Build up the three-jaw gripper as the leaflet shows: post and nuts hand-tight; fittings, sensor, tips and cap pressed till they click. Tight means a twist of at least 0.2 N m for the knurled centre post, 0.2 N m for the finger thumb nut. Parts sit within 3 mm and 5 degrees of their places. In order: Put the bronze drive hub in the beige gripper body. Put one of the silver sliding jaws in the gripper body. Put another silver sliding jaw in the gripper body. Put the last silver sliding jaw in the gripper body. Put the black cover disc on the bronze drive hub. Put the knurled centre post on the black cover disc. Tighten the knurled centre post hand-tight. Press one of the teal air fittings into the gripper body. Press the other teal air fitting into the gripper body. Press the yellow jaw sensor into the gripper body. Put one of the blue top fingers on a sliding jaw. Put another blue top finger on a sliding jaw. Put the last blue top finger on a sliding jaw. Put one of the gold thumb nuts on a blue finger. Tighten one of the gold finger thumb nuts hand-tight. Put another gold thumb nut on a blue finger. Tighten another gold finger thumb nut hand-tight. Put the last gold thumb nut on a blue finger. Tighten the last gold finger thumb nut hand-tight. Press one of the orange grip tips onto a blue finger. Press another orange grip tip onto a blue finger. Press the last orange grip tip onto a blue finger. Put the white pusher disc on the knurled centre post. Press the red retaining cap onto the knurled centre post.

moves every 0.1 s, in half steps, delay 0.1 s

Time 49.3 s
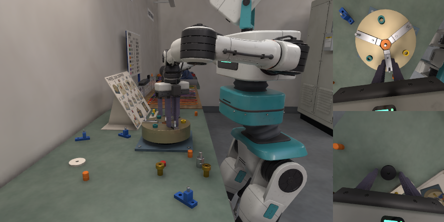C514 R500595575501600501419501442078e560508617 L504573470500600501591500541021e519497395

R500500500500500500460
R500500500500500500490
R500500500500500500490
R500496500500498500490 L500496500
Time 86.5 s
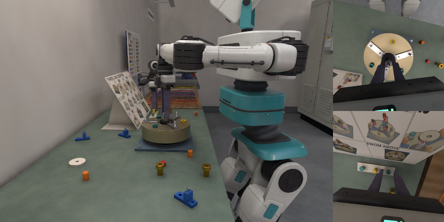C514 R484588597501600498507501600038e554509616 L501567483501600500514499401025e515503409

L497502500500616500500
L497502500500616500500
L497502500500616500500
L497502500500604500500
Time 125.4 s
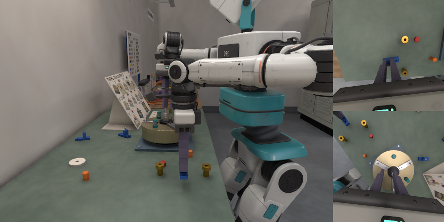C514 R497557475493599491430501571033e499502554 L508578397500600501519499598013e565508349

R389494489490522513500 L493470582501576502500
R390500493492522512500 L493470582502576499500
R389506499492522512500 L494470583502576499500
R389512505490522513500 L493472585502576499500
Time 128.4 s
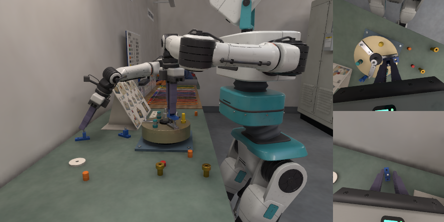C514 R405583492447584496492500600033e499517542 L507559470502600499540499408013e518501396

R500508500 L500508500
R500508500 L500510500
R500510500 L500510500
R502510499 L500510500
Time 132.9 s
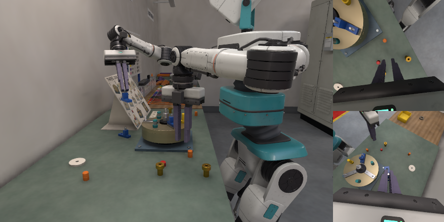C514 R460540476523585452410500457007e500505556 L515572424501600502588500452021e550509356

R592506516500418497500e498486473 L558530448499472498500
R589510522502418499500e499464480 L549526462500476500500
R586512527502418499500e501454483 L538522473500480500500
R583514530502420499500e504452486 L526518484499486498500
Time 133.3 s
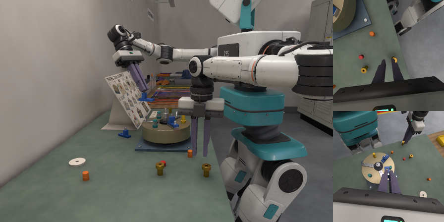C514 R480541479546585473451499413007e499502551 L526579413500600502596500472021e568511348

R578516534502420499500e506452485 L515514493499490498500
R572520536502420499500e509444482 L507512496500494500500
R566522538502420499500e512442480 L503512500
R558526538500422500500e512444474 L500508500
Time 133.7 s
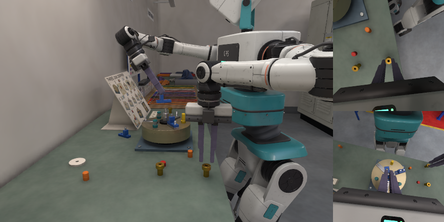C514 R498544486553585505510500400007e500491548 L530582410500600502598500480021e573511346

R545530535500426500500e509466477 L497504500
R529530528502442499500e502492480 L497502500
R511530517502460499500e497508484
R502526506499478498500e497510490 L500500500
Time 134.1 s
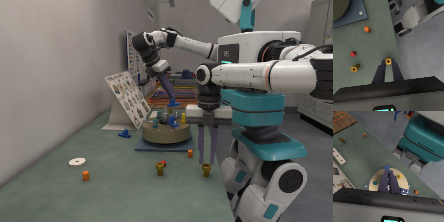C514 R508550493543585532559501419007e502483544 L530584410500600502598500480021e573512346

R501520502
R500514500
R500510500
hold
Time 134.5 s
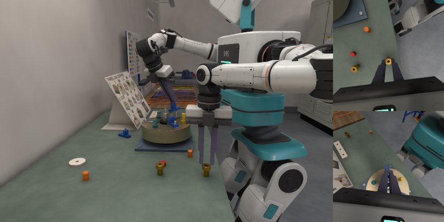C514 R509555494540584536567500425007e501485542 L530584410501600502598500480021e573512346

hold
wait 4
R500502503
hold
R500506503
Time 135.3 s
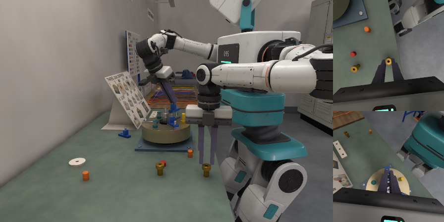C514 R508556495540585535566500425007e501485543 L530584410500600502598500480021e573512346

R498508501
R500508500
R500508500
R500510500
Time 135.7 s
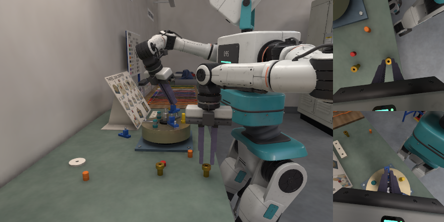C514 R508557495540584535566500425007e501486543 L530584410500600502598500480021e573512346

R500510500
R500510500
R500510500
R500510500
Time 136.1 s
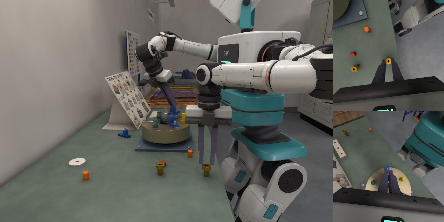C514 R508560495540584535566500425007e501488543 L530584410500600502598500480021e573512346

R502510499
R502510499
R500510500
R500510500
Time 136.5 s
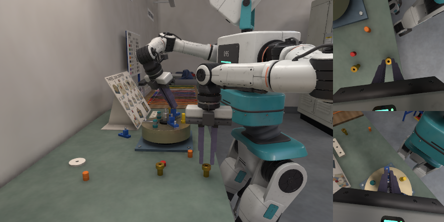C514 R509562495540584535566500425007e500489543 L530584410500600502598500480021e573512346

R500510500
R500510500
R500500500
hold
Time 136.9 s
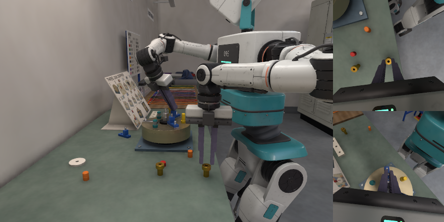C514 R509563495540584536566500425007e500490542 L530583410500600502598500480021e573512346

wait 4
R498500501500500500535
hold
hold
hold
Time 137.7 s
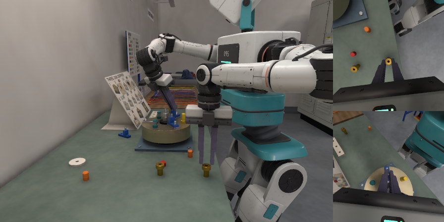C514 R509563495540584535566500425007e500490543 L530584410500600502598500480021e573512346

hold
hold
R500498500
R500488500
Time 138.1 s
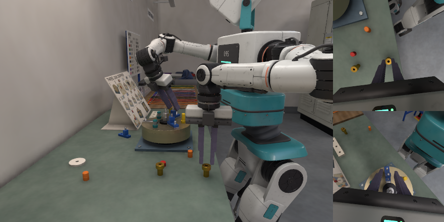C514 R508563495540584535566500425042e500490543 L530584410500600502598500480021e573512346

R500478500500502500500
R494476500498510504500
R485480497495520507500
R459490498492538512500
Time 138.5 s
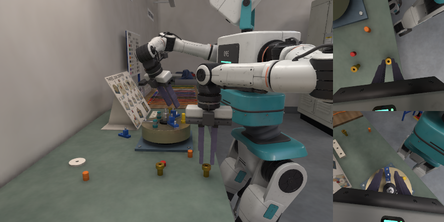C514 R508560495540585534564500423042e501488544 L530584410500600502598500480021e573512346

R428498498488554520500
R403508500489564527500e508490550
R389514502493570529500e508494540
R380522504496572529500e506498529
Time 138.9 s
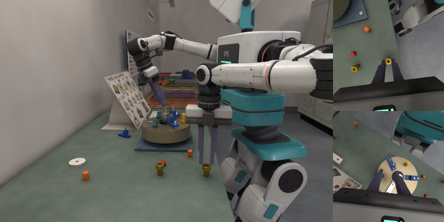C514 R493559495536592513532501405042e502486554 L530583410500600502598500480021e573511346

R377530507499572533500e503500516
R377540507503570531500e499504498
R384552509507568530500
R406570509509560526500
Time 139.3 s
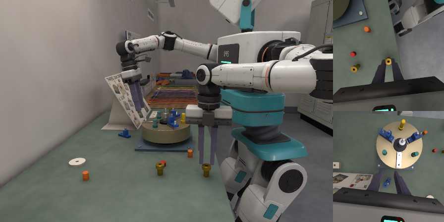C514 R463566497515599498471502404042e502487555 L530583410500600502598500480021e573512346

R433578507510548521500
R463570503507532515500
R486554499505518509500
R497536500
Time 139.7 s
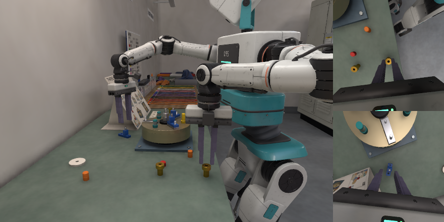C514 R451580499502600501443502418042e500492552 L530584410500600502598500480021e573512346

R500522500
R502512499
R502508499
hold
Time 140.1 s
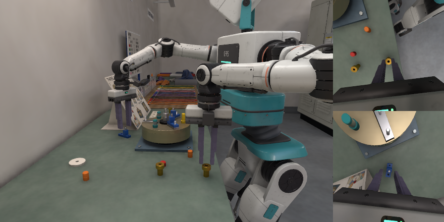C514 R450585499501600502441502419042e500494551 L530584410500600502598500480021e573512346

R500502500
hold
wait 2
R500504497
R502510496
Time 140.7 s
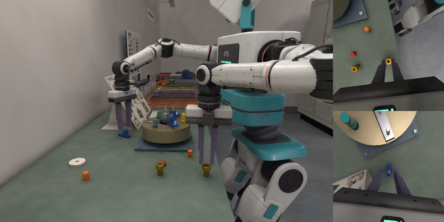C514 R450586499500600502441502419042e500495551 L530584410500600502598500480021e573512346

R502512496
R502510496
R500510497
R500512500
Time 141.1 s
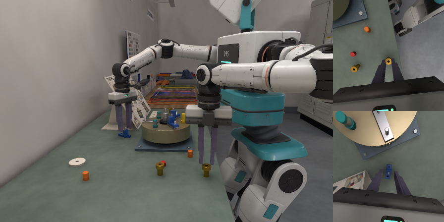C514 R451588498501600502441502419042e500496550 L530584410500600502598500480021e573512346

R500512500
R500512500
R500510500
R500510500
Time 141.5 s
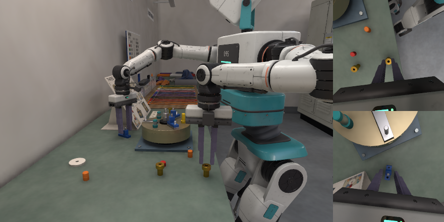C514 R451591498501600502441502419042e499497550 L530584410500600502598500480021e573512346

R500508500
hold
hold
R500500500500500500460
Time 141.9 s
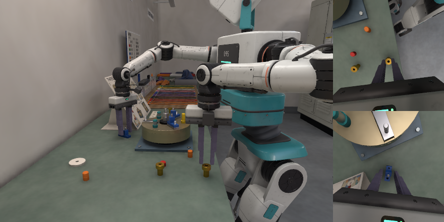C514 R451592498500600502441502419042e499498550 L530584410500600502598500480021e573512346

R500500500500500500460
R500500500500500500460
R500500500500500500466
hold
hold
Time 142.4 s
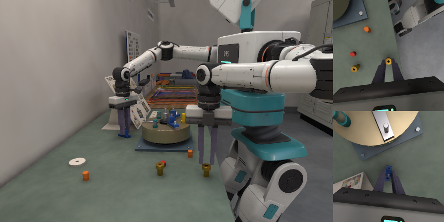C514 R451592498500600502441502419021e499498550 L530584410500600502598500480021e573512346

R500498500
R500488500
R500474500
R504446499500496500500
R510418497500492500500e512450514
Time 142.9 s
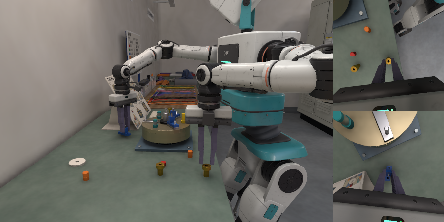C514 R451588498500600502441502419021e499497550 L530584410500600502598500480021e573512346

R523396493500486500500e514438514
R541386486500480500500e519434516
R563396476502470499500
R587420466502462499500
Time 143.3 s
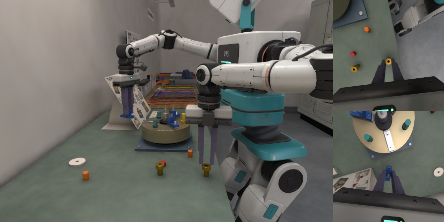C514 R457565495499600501452501412021e503484554 L530584410501600502598500480021e573512346

R599452459502456499500
R599480459500456497500
R578502468500462497500
R550516479499472498500
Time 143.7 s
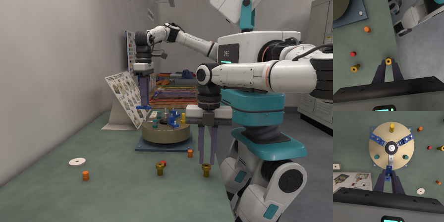C514 R479557486498600502485502401021e506476555 L530584410501600502598500480021e573512346

R527522488499484498500e498502494
R509522495
R502514499
R500510500
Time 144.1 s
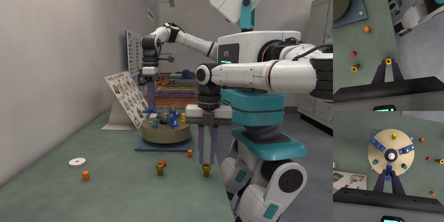C514 R483561484499600502492502400021e506476555 L530584410500600502598500480021e573511346

hold
R500502500
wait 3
L500500500500500500525
R500500497
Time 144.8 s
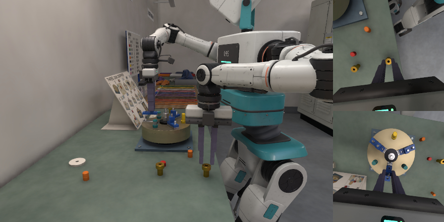C514 R483562484499600502492502400021e505477555 L530584410500600502598500480021e573511346

R500502494
R500506497
R500508500
R500508500
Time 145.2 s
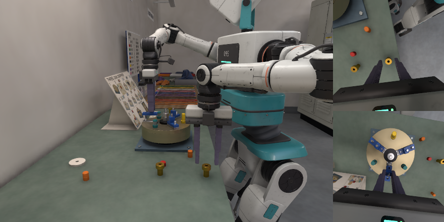C514 R483563483499600502492502400021e505477554 L530584410500600502598500480046e573511346

R502510499
R502510499
R500510500
R500510500 L500504500
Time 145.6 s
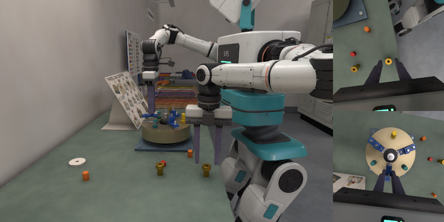C514 R483565483499600502492502400021e505478554 L530584410500600502598500480046e573511346

R500512500 L500508497
R500510500 L500510497
R501510502 L500510500
R501510502 L501508502
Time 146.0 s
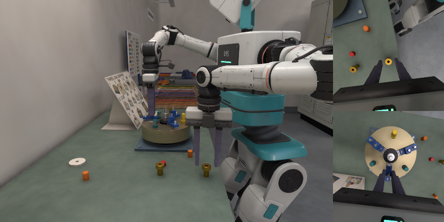C514 R483567483499600502492502400021e504479554 L530585410500600502598500480046e573512346

R500510500 L501508502
R502510499 L500510500
R502510499 L500508500
hold
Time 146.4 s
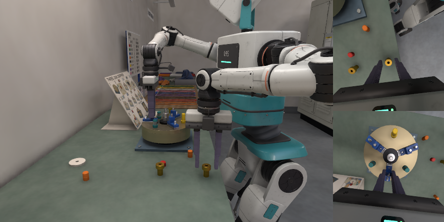C514 R483569483499600502492502400021e504480553 L530587410501600502598500480046e573513347

R500500500 L500498500
hold
hold
L500500500
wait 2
R500500500500500500525 L500500500500500500460
L500500500500500500460
